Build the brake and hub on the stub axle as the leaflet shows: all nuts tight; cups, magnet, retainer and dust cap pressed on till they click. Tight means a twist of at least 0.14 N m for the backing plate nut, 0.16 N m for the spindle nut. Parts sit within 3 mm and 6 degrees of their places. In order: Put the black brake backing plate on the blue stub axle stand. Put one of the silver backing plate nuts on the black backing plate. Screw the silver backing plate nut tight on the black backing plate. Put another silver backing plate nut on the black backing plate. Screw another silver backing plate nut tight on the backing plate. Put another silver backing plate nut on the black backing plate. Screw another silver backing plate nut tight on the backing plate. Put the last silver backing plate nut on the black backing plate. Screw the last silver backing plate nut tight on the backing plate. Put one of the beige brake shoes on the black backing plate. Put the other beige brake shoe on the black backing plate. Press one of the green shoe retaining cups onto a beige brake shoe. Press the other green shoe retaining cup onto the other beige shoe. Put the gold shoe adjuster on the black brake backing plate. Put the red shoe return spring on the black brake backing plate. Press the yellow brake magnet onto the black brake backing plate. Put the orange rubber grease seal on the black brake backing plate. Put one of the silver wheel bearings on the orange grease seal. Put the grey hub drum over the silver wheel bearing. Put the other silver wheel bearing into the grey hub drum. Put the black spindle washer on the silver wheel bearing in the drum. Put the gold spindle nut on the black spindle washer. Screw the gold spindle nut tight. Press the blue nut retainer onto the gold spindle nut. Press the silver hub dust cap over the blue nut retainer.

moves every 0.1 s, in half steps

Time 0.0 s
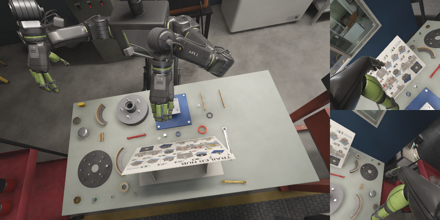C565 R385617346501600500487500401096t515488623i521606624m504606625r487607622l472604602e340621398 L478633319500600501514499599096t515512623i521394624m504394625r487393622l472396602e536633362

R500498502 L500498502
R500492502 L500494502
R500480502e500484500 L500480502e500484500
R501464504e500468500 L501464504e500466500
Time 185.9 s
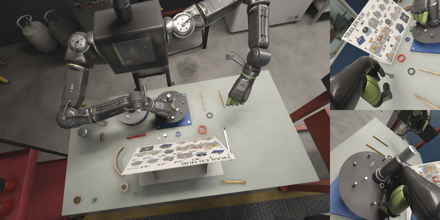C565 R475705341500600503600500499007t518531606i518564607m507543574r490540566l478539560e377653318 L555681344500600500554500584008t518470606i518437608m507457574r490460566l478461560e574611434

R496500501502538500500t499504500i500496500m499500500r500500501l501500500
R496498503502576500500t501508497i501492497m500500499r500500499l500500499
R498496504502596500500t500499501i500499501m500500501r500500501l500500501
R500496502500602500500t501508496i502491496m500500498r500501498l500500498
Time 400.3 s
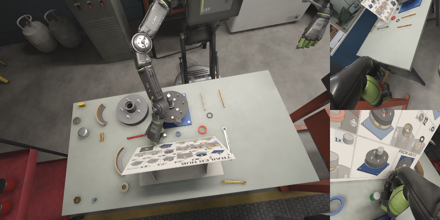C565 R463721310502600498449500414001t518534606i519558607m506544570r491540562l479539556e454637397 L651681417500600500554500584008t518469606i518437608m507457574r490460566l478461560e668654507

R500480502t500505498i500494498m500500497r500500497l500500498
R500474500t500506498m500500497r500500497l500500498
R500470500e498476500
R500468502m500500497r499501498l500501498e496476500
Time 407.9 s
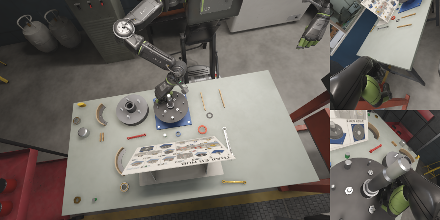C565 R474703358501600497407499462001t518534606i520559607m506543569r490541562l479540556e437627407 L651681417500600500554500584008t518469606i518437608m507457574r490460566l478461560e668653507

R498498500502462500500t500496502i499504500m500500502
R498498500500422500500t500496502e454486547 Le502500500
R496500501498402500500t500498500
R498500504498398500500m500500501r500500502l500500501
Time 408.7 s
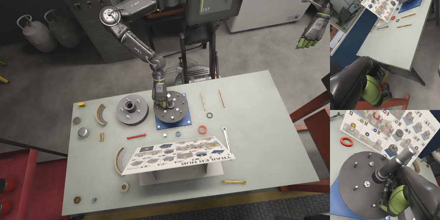C565 R474704357502600500493500400002t518534606i519559607m506543573r490540565l479539559e420625428 L651681417500600500554500584008t518469606i518437608m507457574r490460566l478461560e668654507

R498498502500536498500t502519489i503484489m500500497r500500497l500500497
R500498502500580498500t501514492i502488493m500500497l501500497e535498444
R500498500500600498500t501512494i501490495m500500497r500500497l501500498
R500498500500604498500t501510494m500500497r500500497l501501498
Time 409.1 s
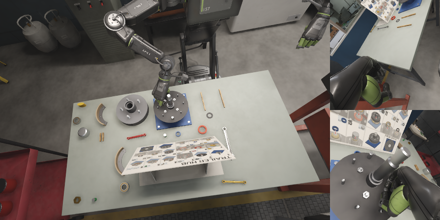C565 R474704358503600498440500420001t518535606i518559607m506543569r490540561l479540556e426625419 L651681417500600500554500584008t518469606i518437608m507457574r490460566l478461560e668653507

R498498502500604500500t501509495i502492496m500500497l500500498e562508425
R498498502502598500500t501506497i501494497
R500498502502560500500t500502499i500498499m500500501r500500501l500500501
R498498502500512500500t500499500i499501500m500500502
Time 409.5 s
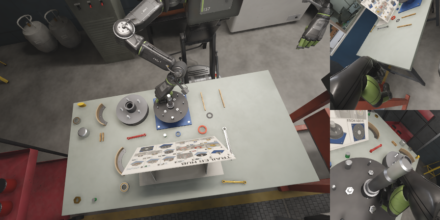C565 R474703358501600497407500462001t517535606i518559607m506543568r491540560l479540555e437627407 L651681417500600500554500584008t518469606i518437608m507457574r490460566l478461560e668653507

R498498502500460500500t500497500i500503500
R496498501500422500500t500497500i500503500e456486545 Le502500500
R496500501500404500500
R498500502500398500500m500500501r500500501l500499501
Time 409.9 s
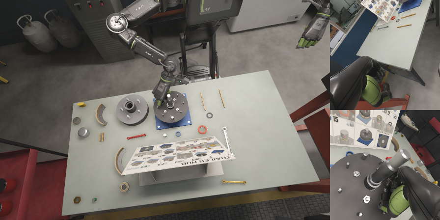C565 R474704357502600499442500418006t517532606i518562607m506543569r491540561l479540555e429626415 L651681417500600500554500584008t518469606i518437608m507457574r490460566l478461560e668653508

R500498500498398502500
R500498500498408502500e462494564
R500498502498442500500i499501500m500500501r500500501
Rt500499500m500500502r500500502l500500502
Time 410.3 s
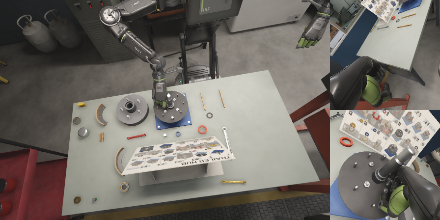C565 R474704357502600500493500400006t517531606i518563607m506543570r491540562l479539556e421625428 L651681417500600500554500584008t518469606i518437608m507457574r490460566l478461560e668653507

Rm500500503
Rr500500502
Rt500504500i500496500m500500503r499500502l500500502
R498498502500498500500t501506498i501494498m500500501r499500501l500500501
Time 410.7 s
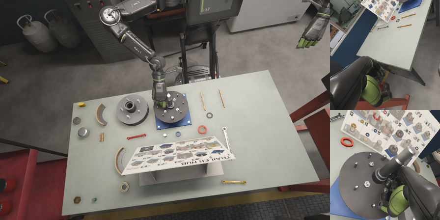C565 R474704357503600500493500400004t517533606i518562608m506543573r490540565l478539559e420625428 L651681417500600500554500584008t518469606i518437608m507457574r490460566l478461560e668653507

R498498502500502500500t500503500i500497500m500500501r500500501l500500501
R498498502500540498500t501506497i501494497m500500499r500500499l501500499
R500498500500580498500t501512494i502489494m500500497r500500497l501500497
R500498500500600498500t502513492i503487492e550502426
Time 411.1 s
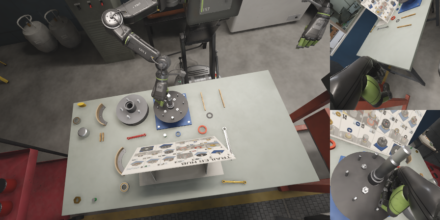C565 R473704358503600499456500410001t518535605i518559607m506543571r490540563l479539557e423626423 L651681417500600500554500584008t518469606i518437608m507457574r490460566l478461560e668653507

R502498500502604500500t501513493i502487493m500500497r500500497l501500497
R502498500502604500500t501511494i502489494m500500497r500500497l501501498e564504421
R502498500500596500500t501508496i501493496m500500498r500500498
R500498500500558500500t501503499i502497499m500500501r500500501l500500501
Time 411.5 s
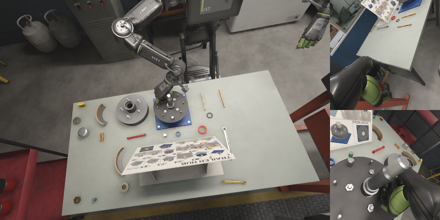C565 R474703358501600497408499460001t517535606i520559607m506543568r490540561l479540555e436627409 L651681417500600500554500584008t518469606i518437608m507457574r490460566l478461560e668653507

R500500500500512500500t501499500i501501500m500500502
R498500500500462500500t501496502i500503500
R498500500500422500500e456486545 Le502500500
R496498501500402502500t500497501i500502500
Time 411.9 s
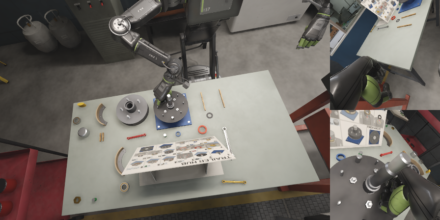C565 R474704357502600498428500431005t518531607i520561607m506543570r490540562l479539556e432626412 L651681417500600500554500584008t518469606i518437608m507457574r490460566l478461560e668653508

R498498502500398502500t500499499i500502500m500500501r500500501l500500501
R500498502500398500500i499502500m500500503r500500502l500500502
R500500502498406500500t499504499i498497500m500500504r500500504l500500503e459496567
R498498502498440500500t500506498i499495498m500500502r500501502l500500502 Le498506498
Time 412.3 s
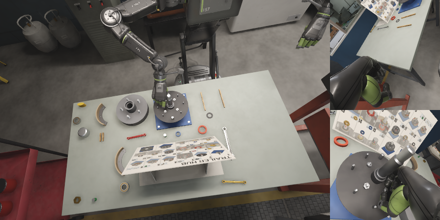C565 R474704357502600500489500401004t518533606i518561607m506543574r490540565l479539559e421626426 L651681417500600500554500584008t518469606i518437608m507457574r490460566l478461560e669653508

R498498500498482500500t499503500i499497500m500501501r500500502
R500498500500536498500t501506497i501495497m500501499r500500499
R500498500500580498500t501511494i502490495m500500497r500500497l501500497e531500447
R500498500500600498500t501513493i502489494
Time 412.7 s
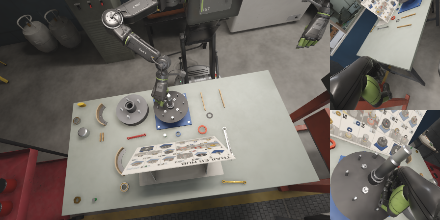C565 R473704358503600499456500410001t518535606i518559607m507544572r490540564l479539557e423625423 L651681417500600500554500584008t518469606i518437608m507457574r490460566l478461560e668653507

R502498500500604498500i502488494m500500497r500500497e556502424
R502498500500604500500t501511494i502490495m500500497r500500497l501501498
R500498500502596500500t501508496i502493496r500500498l500500498
R500498500502560500500t500503499i500498499m500500501r500500501l500499500
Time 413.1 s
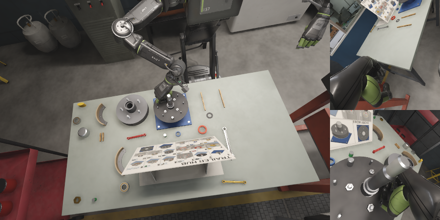C565 R474703358501600497408500460001t517535606i519559607m507543569r490540561l479540555e435627409 L651681417500600500554500584008t518469606i518437608m507457574r490460566l478461560e668653507

R500498500500514500500t500499500i499501500m500500502l500499501e512496487
R498498500500462500500t501496501i499503500
R496498500500422500500
R496500501500402500500t501498500e441492565
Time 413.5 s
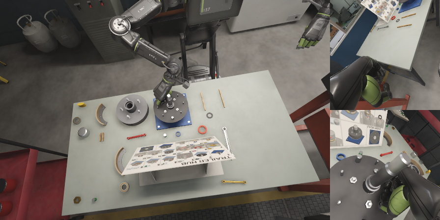C565 R474703357502600498428500431006t518532607i518562607m507543571r490540562l479539556e432626412 L651681417500600500554500584008t518469606i518437608m507457574r490460566l478461560e668653507

R498500502498398502500t500499499i500502500m500500502r500500501l500500501
R500498502498398502500r500500502l500500502
R500500502498406500500t499503500i500497500m500500503r500500503l500500503
R498498502498440500500t500506498i501495498m500500501
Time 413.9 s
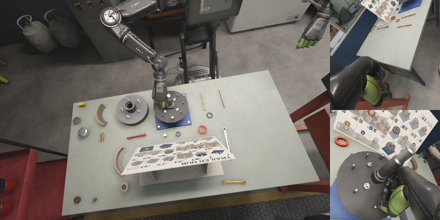C565 R474704357502600500489500401004t518532606i518561607m507543573r491540565l479539559e421626426 L651681417500600500554500584008t518469606i518437608m507457574r490460566l478461560e668653507

R498498502498484500500t501514494i502487494m500500498r499501499l500501499
R500498500500536498500t503520489i504483489m500500497r500500497l501500497e515496478
R500498500500580496500t502516491i503487492m500500497r500500497l501501497
R500498500500600498500t501513493i502489494m500500497r500500497l501501498e549502428
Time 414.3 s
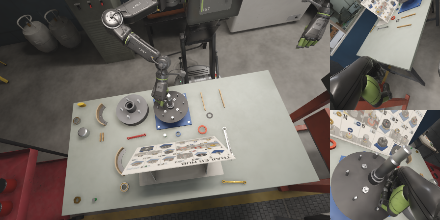C565 R474704358503600499457500410001t518535606i518559607m507543570r490540562l479540556e423626423 L651681417500600500554500584008t518469606i518437608m507457574r490460566l478461560e668653507

R500498500500604500500t501511493i502489494m500500497r500500497l501501498
R500498500502604500500t501510494i502491495m500500497l500500498e564506423
R500498500502598498500t501507496i501494496r500500498
R500498500500560500500t500503499i500498499m500500501r500500501l500500501
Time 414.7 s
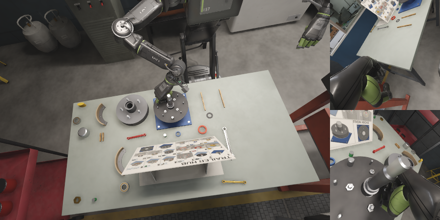C565 R474703358501600497408500460001t517535606i518559607m507543567r490540560l479540554e436627409 L651681417500600500554500584008t518469606i518437608m507457574r490460566l478461560e668653507

R500498500500514500500t500499500i500501500m500500502
R498498500500462500500t501497500i500503500e477492519
R496498500500422500500
R496500501500404502500t500498500e444488564
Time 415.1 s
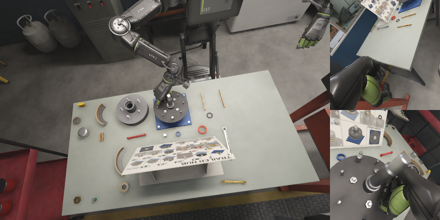C565 R474703357502600498428500431005t518532605i518562607m507543569r490540561l479540555e432626412 L651681417500600500554500584008t518469606i518437608m507457574r490460566l478461560e668653507

R498500502498398502500m500500502r500500502l500500502
R500500502498398500500t500499501i500501501m500500503
R498498502500408500500m500500502
R498498502498442500500
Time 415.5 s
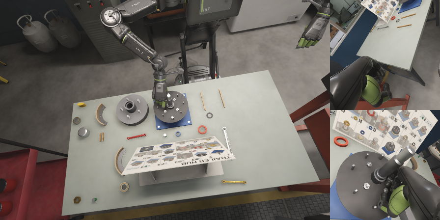C565 R474704357502600500489500401006t518531606i518563608m507543571r490540563l479540557e421626426 L651681417500600500554500584008t518469606i518437608m507457574r490460566l478461560e668653507

R498498502498478500500t500499500m500500501r500500501l500499501
Rm500500502r500500502
R500498500l500500501
Rt500504500i500496500m499500502r500500502l500500502
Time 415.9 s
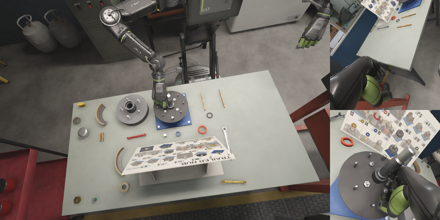C565 R474704357502600500493500400007t518531606i518563608m507543573r491540565l478539558e420626428 L651681417500600500554500584008t518469606i518437608m507457574r490460566l478461560e668653507

R500498502500498498500t500506498i500495498m499500500r499500500l501500501
R500498502500504498500t500503500i500497500m500500501r500500501
R498498502500540500500t501506497i501494497m500500499r500500499e515494474
R500498502500580500500t501511494i502490494m500500497r500500497l500500497
